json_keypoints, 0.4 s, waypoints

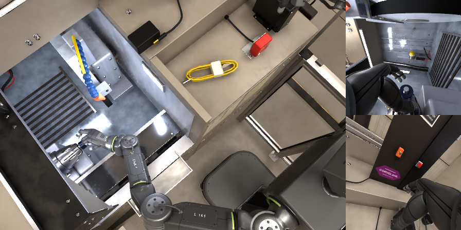R 519 -152 744, 22 8 -97, 90 -40 17, 81, tips 13 -10 103, 18 89 104, 3 89 105, -11 90 102, -24 88 86. L 681 490 233, 31 76 -58, -87 -2 -49, 55, tips 12 -5 104, 20 -72 105, 5 -72 105, -8 -34 55, -18 -33 48. Camera 329 327 1317, 19 -15 -97, -65 -76 -1
{"right": {"points": [493.3, -161.6, 861.0, 474.1, -131.7, 735.8, 564.5, -172.3, 752.6], "thumb": [12.6, -10.3, 103.3], "index": [17.7, 89.0, 104.3], "middle": [3.3, 89.5, 105.3], "ring": [-10.5, 89.9, 102.2], "little": [-23.7, 87.8, 85.8]}, "left": {"points": [644.1, 399.5, 302.4, 648.1, 489.6, 215.0, 713.3, 491.0, 251.2], "thumb": [12.2, -5.1, 104.1], "index": [19.8, -72.4, 105.3], "middle": [4.8, -72.3, 105.0], "ring": [-8.5, -33.7, 55.4], "little": [-18.0, -33.3, 48.1]}}

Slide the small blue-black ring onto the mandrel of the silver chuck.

{"right": {"points": [493.4, -161.9, 860.9, 474.1, -131.9, 735.8, 564.6, -172.5, 752.5]}, "left": {"points": [622.7, 345.7, 324.4, 626.5, 435.9, 237.0, 692.0, 437.3, 273.4], "thumb": [12.8, -4.7, 103.8], "index": [19.7, -72.4, 105.2], "middle": [4.8, -72.5, 105.0], "ring": [-8.5, -33.5, 55.0], "little": [-18.0, -33.3, 48.8]}}
